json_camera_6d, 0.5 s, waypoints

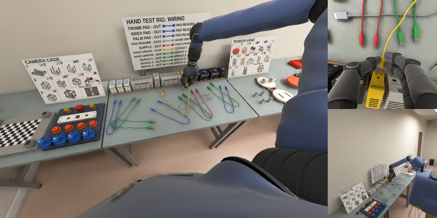R 190 -192 862, 1 61 80, -94 29 -20, 4, tips 0 -13 176, 15 13 178, -15 14 178. Base. Head -12 52. Camera 619, 0 -61 -79
{"arm": {"position": [0.190, -0.192, 0.862], "rotation": [0.350, 0.743, -0.571, -0.937, 0.285, -0.203], "gripper": 0.004, "thumb": [0.000, -0.013, 0.176], "index": [0.015, 0.013, 0.178], "middle": [-0.015, 0.014, 0.178]}, "base": [0.000, 0.000, 0.000], "head": [-0.208, 0.907]}

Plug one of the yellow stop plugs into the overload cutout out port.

{"arm": {"position": [0.190, -0.192, 0.862], "rotation": [0.350, 0.743, -0.571, -0.937, 0.285, -0.203], "gripper": 0.000, "thumb": [0.000, 0.002, 0.170], "index": [0.015, 0.001, 0.173], "middle": [-0.015, 0.001, 0.173]}, "base": [0.000, 0.000, 0.000], "head": [-0.208, 0.907]}
